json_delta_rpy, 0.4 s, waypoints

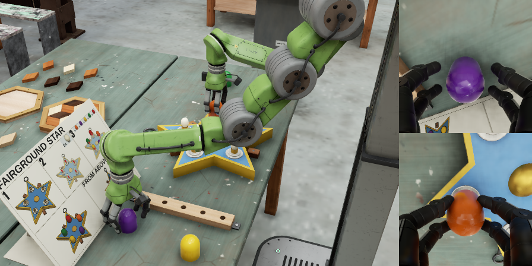R 441 -138 95, 0 0 -100, 0 100 0, 29, tips 20 -22 145, 18 23 146, -18 23 146, -18 -24 146. L 519 415 36, 1 -1 -100, 46 89 0, 68, tips 19 42 147, 18 -42 147, -18 -42 147, -18 42 147. Base. Camera 30 1187 941, 28 -77 -57, -94 -34 0

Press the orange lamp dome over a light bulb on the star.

{"right": {"position": {"x": -0.1, "y": 0.6, "z": -3.5}, "rotation": {"roll": 0.0, "pitch": -0.1, "yaw": 0.0}, "grip": 0.11, "thumb": {"thumb_x": -2.0, "thumb_y": 24.6, "thumb_z": -11.1}, "index": {"index_x": 3.0, "index_y": -37.0, "index_z": -18.0}, "middle": {"middle_x": 3.0, "middle_y": -37.1, "middle_z": -18.0}, "ring": {"ring_x": 3.0, "ring_y": 38.0, "ring_z": -19.0}}, "left": {"position": {"x": -0.1, "y": 0.0, "z": 0.0}, "thumb": {"thumb_x": 0.0, "thumb_y": 0.2, "thumb_z": 0.0}, "index": {"index_x": 0.0, "index_y": -0.3, "index_z": 0.0}, "middle": {"middle_x": 0.0, "middle_y": -0.3, "middle_z": 0.0}, "ring": {"ring_x": 0.0, "ring_y": 0.3, "ring_z": 0.0}}}
